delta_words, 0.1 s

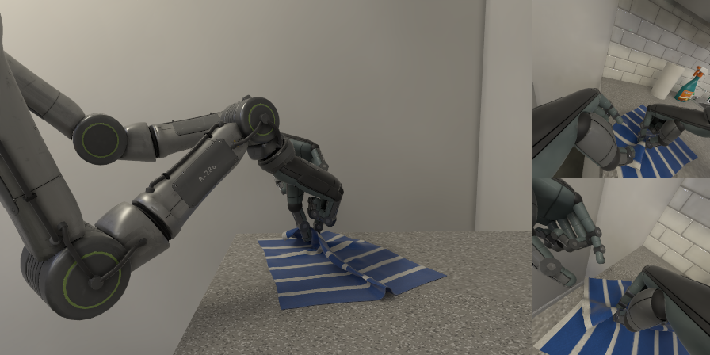R 72 271 797, -3 99 17, 99 0 17, 0, tips 18 47 149, 20 62 150, 8 54 75, -12 51 67, -26 50 61. L 62 205 890, 0 62 -79, -100 0 0, 30, tips 18 -22 148, 18 -89 149, 7 -52 88, -12 -48 79, -25 -46 71. Camera 309, -1 20 98, 100 5 0

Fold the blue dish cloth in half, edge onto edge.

R left 1 down 4 near 1 ccw 1t501493498i499510499m500498509r500497507l501498506 L right 0 open 1t500500500i500500500m500500500r500500500l500500501
